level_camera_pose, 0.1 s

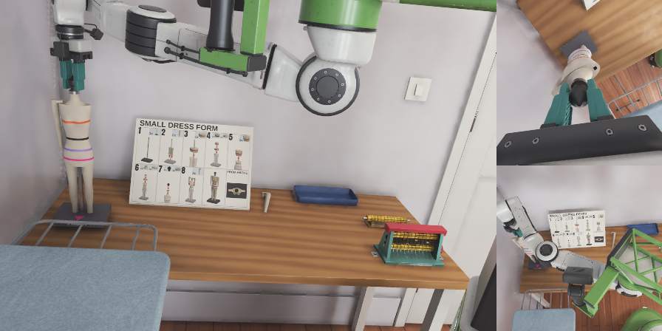R -452 255 1068, 0 100 0, 95 0 -31, 26. Base. Camera 683, 4 38 92, 99 -10 0
R387564517500600500595500469026 B500500500

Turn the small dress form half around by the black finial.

R387562517500600500595500469000
